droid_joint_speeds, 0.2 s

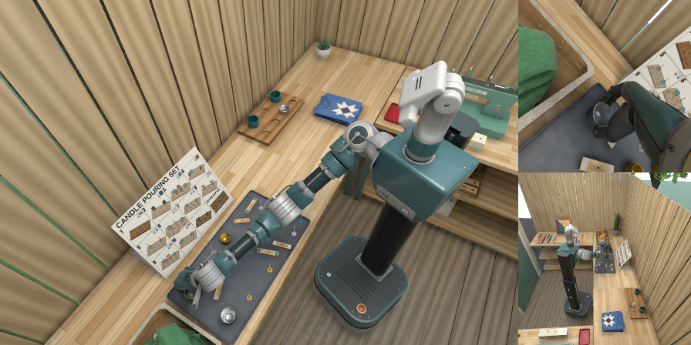R joints 52 10 -20 44 -10 -75 65, 732 -270 45, 0 1 -100, 57 -82 0, 49, tips 15 13 124, 24 76 125, 6 78 126, -10 40 66, -21 40 59. Torso joints 697. Base. Camera 707 204 1187, -34 -51 -79, -78 62 -6

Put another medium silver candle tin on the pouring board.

[0.03, 0.05, 0.04, 0.28, 0.03, -0.27, -0.12, 0.67, 0.002, 0.043, -0.005, 0.000, 0.000, 0.000, 0.000, -0.022, -0.006, 0.000, 0.000, -0.011, 0.000, 0.000, 0.000, 0.000, 0.000, 0.000, 0.00]
